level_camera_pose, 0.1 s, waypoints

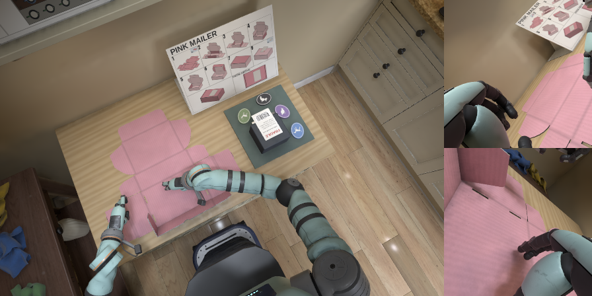R -168 1048 132, -2 100 0, -100 -2 2, 81, tips 13 -11 103, 18 89 104, 3 90 106. L -329 954 58, -2 91 41, 6 41 -91, 16, tips 13 -19 89, 14 -59 90, 5 -37 61. Base. Camera 1940, 0 96 27, 100 0 0
R458762283498600500400498502081t500500500i500500500m500500500 L418738264498591541506541409016t500500500i500500500m500500500 B500500500

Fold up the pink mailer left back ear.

R458762282498600500401498512081t500501500m500499500 L417739264502590543500543410014t500501500m500500501 B500501500
